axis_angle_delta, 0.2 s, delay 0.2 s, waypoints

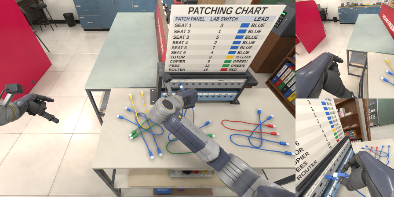R 579 -164 1043, 83 -4 -55, 3 -99 12, 2, tips 15 34 124, 19 57 126, 7 45 62, -10 43 56, -22 42 51. L 457 369 1060, 28 -45 -85, -85 -53 0, 72, tips 15 12 123, 15 -106 124, 6 -44 74, -10 -40 66, -21 -39 60. Base. Head 0 47. Camera 113 2 1494, 68 0 -73, 0 -100 0

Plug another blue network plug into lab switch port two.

right position: 1.0 3.0 -7.0; rotation: -0.01 0.97 -0.24 6.2; gripper: 0.0; thumb: 0.7 2.9 -1.2; index: 0.2 -2.7 -1.4; middle: 0.0 0.0 0.1; ring: 0.0 0.0 0.0; little: 0.0 0.0 0.0
left position: 0.0 0.0 0.0; rotation: -0.88 0.27 -0.40 0.1; gripper: 7.2; thumb: 0.0 0.0 0.0; index: 0.0 0.0 0.0; middle: 0.0 0.0 0.1; ring: 0.0 0.1 0.1; little: 0.0 0.0 0.0
base: 0.0 0.0 0.0
head: -0.2 -0.1
